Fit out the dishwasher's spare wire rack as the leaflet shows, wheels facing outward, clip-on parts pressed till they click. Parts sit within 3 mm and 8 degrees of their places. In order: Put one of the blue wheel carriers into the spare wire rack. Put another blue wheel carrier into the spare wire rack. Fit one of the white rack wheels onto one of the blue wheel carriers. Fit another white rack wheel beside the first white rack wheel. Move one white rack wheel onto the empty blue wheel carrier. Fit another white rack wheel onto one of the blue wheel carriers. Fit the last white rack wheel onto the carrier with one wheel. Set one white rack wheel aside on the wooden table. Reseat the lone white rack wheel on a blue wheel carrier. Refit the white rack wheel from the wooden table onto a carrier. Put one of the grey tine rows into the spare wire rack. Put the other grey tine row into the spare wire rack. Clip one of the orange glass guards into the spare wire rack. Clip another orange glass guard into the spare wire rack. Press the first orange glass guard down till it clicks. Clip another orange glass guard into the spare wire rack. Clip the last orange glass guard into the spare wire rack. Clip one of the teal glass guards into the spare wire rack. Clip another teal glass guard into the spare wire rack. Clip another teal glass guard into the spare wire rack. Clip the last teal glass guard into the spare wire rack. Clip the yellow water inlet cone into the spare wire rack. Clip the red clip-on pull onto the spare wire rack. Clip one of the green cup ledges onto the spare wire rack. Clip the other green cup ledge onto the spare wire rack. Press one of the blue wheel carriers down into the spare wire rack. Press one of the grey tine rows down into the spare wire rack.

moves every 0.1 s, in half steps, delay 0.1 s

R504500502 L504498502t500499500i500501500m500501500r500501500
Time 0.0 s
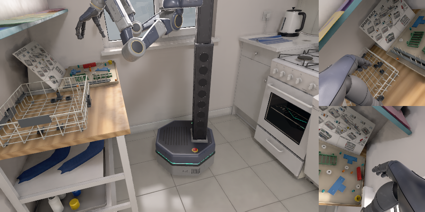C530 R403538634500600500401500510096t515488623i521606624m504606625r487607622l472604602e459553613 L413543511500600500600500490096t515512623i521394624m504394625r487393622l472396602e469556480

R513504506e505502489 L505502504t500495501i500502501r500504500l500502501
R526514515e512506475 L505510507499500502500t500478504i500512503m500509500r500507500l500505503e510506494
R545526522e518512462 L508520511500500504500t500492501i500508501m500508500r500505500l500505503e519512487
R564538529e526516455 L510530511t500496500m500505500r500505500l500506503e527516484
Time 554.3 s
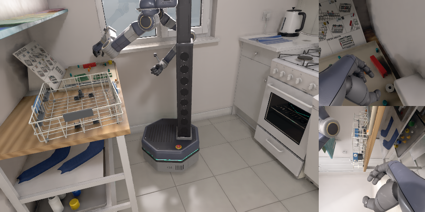C530 R492618592525460412419541459035t515522624i524572626m507572625r490540566l478539559e558577647 L374605646488592538596500529017t515476624i516431625m506456574r490460566l478461560e423572558

L493554528
L495544524502500501500t500501500
L497530516
L499514506
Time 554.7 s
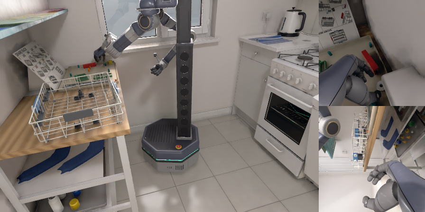C530 R492618592525460412419541459035t515522624i524572626m507572625r490540566l478539559e558577647 L372616652488591539596500529021t515478625i515428625m506456575r490460567l478461560e425574564

hold
hold
L502508501
L503518504
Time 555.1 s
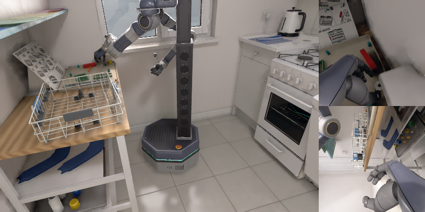C530 R492618592525460412419541459035t515522624i524572626m507572625r490540566l478539559e558577647 L372617653488591539596500529021t515478624i515428625m506456575r490460567l478461560e426574565

L502520505
L501516507
L499514506e500494509
L500512504
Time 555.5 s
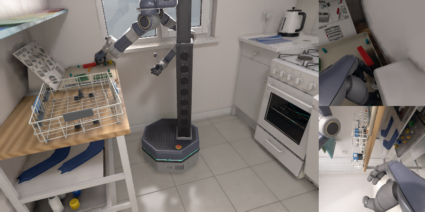C530 R492618592525460412419541459035t515522624i524572626m507572625r490540566l478539559e558577647 L372622654488591539596500529021t515478624i515428625m506456575r490460567l478461560e427575566

L501508503
L502506501
hold
hold
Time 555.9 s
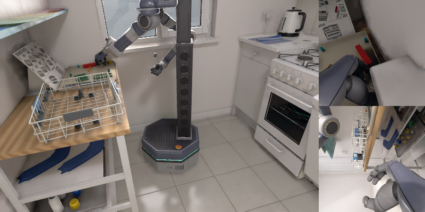C530 R492618592525460412419541459035t515522624i524572626m507572625r490540566l478539559e558576647 L371623655488591539596500529021t515478624i515428625m506456575r490460567l478461560e427574567

hold
L499504502
hold
hold
L502504501498500504500
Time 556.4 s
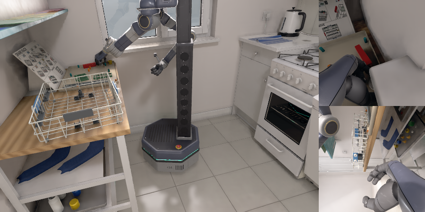C530 R492618592525460412419541459035t515522624i524572626m507572625r490540566l478539559e558577647 L371623655488591539596500529021t515478624i515428625m506456575r490460567l478461560e427574568

L502504501498500508500t500496500i500503500
Lt500489500i500511500
Lt500495499i500503499m500500499r500500499
Lt500490498i501507498m500500497r500500497l501500498
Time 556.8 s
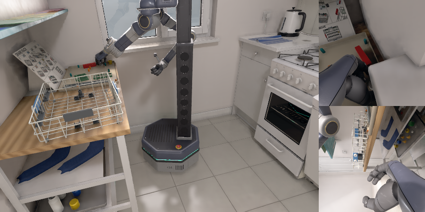C530 R492618592525460412419541459035t515522624i524572626m507572625r490540566l478539559e558577647 L371623656486591539596503528014t516474625i515434625m506456575r490460567l478461560e428574568

Lt500488497i501510497
Lm500500497r500500497l501499497
Lm500500497r500500497
Lm500500497r500500497l500500498
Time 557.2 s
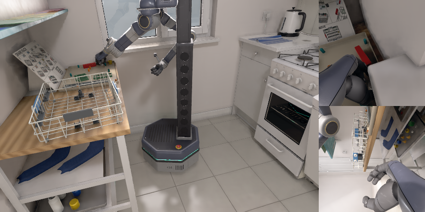C530 R492618592525460412419541459035t515522624i524572626m507572625r490540566l478539559e558577647 L371623656486591539596503528012t516472624i515435625m507456571r490460563l479460557e428574568

Lm500500497r500500497l500500498
Lm500500497r500500497l500500498
hold
Lm500500497r500499497l500499498
hold
Lm500500497l500499498
hold
Lm500499498r500499499l500499499
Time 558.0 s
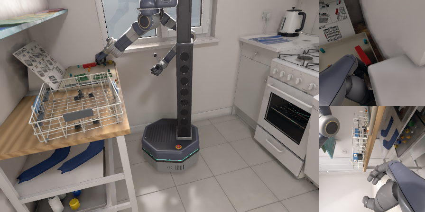C530 R492618592525460412419541459035t515522624i524572626m507572625r490540566l478539559e558577647 L371623656485591539596503528012t516472624i515435625m507456564r490459557l478459552e428574568

L499500497
L499496497
L500490496t499490498r499499499
L503484493t499493499i501506499
L506476487t500497499i501503499m500500501r500499500
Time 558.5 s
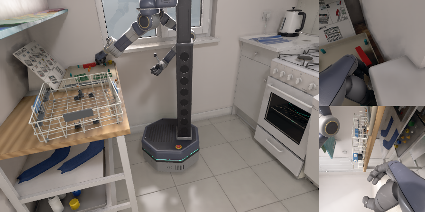C530 R492618593525460412419541459035t515522624i524572626m507572625r490540566l478539559e558577647 L371622655485591538596503529012t515472624i515434625m507455563r490458556l478458551e427574568

L510470483m500501503r500500502l501501501
L511462477l501501502
L512460470m500500503r500501502
L513460464t500495499e491500464
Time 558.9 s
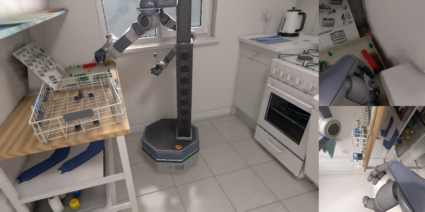C530 R492617592525460412419541459035t515522624i524572626m507572625r490540566l478539559e558576647 L373615651485591538596504529013t515473624i515434625m507456565r490458558l479459553e426575564

L514464462t501494499i501505499e491500464
L509478473t501493499i501506499m500500499r500499499l500500499
Lt501492499i501508499m500500498
Lt501494499i500507499m500500497r500499498
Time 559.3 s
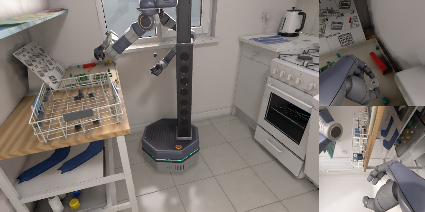C530 R492618592525460412419541459035t515522624i524572626m507572625r490540566l478539559e558577647 L375610645485591539596503529012t515472624i516434625m507455566r490458558l479459553e425575557

Lt501497499i500504499m500500499r500500499
Lm500500501r500500501l500500501
Lt501496499
L504490495i500503499m500500502
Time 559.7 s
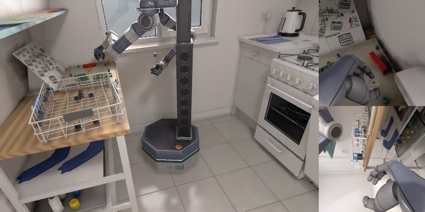C530 R492617592525460412419541459035t515522624i524572626m507572625r490540566l478539559e558576647 L375610645485591538596503529013t515473624i515434625m507456565r490458558l478459553e425575557

L511476487
L517458479
L520444472
L523434467t500495499i501505499r500501501e488486479
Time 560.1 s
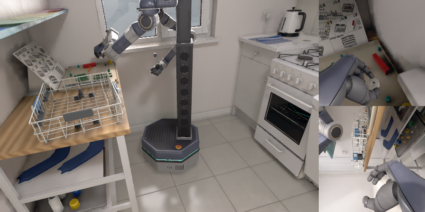C530 R492618592525460412419541459035t515522624i524572626m507572625r490540566l478539559e558576647 L377603642485591538596504529013t516472624i515433625m507456566r490458558l478459553e424575555

L525432466t500494499i501506499r500501500e485482480
L525430466498500499500t500493499i501507499m500500499r500500499
L524428465t501492498i501508498m500500498l500500499
L524436469t501491498i501509498r500499498l500499498
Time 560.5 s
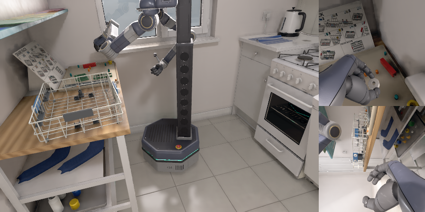C530 R492618592525460412419541459035t515522624i524572626m507572625r490540566l478539559e558577647 L382588634485591538596504529012t515472624i515434625m507456566r490458558l478459553e422572550

L520450476t501490497i501510497m500500498
L513468486
L505488494t501491498i501509498m500499499r499499499
Lt501495499i501505499
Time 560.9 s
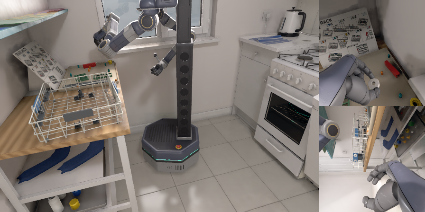C530 R492618592525460412419541459035t515522624i524572626m507572625r490540566l478539559e558577647 L385579630485591538596504529012t515472624i515434625m507456563r490457557l478458551e420570549

Lt501496499i501504499m500500501r500500501l501501501
Lm500501502r500501502l501501502
L506496496503500499500m500501503r500501502
L509490491508500497500
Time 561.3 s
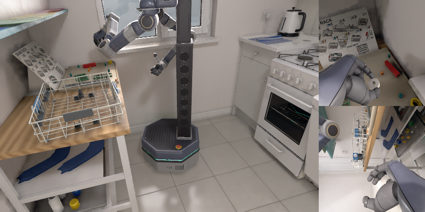C530 R492618592525460412419541459035t515522624i524572626m507572625r490540566l478539559e558577647 L385579630485591538596503529013t516472624i515434625m507456565r490458558l479459553e420570549

L509486486512500493500e502506481
L510484485515500492500e503506479
L510484483515498492500
L512484484518498491500
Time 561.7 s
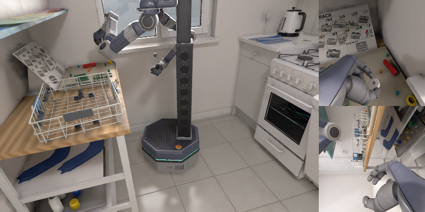C530 R492617592525460412419541459035t515522624i524572626m507572625r490540566l478539559e558576647 L387576628490588547596496529013t516472624i515434625m507456566r490458558l479459553e421571545

L513482482518500491500
L511480481518500491500
L511478481519498489500
L514478480521498488500
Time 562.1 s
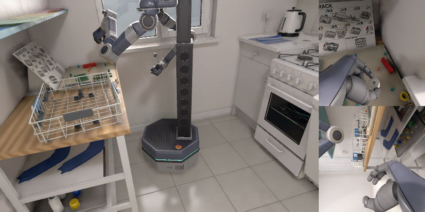C530 R492618592525460412419541459035t515522624i524572626m507572625r490540566l478539559e558576647 L390572624496581558595485529013t516472624i515434625m507456566r490458558l479459553e423575541

L517478479521500488500
L515476478523500489500
L513476477523498489500
L513478477524498487500e517518479
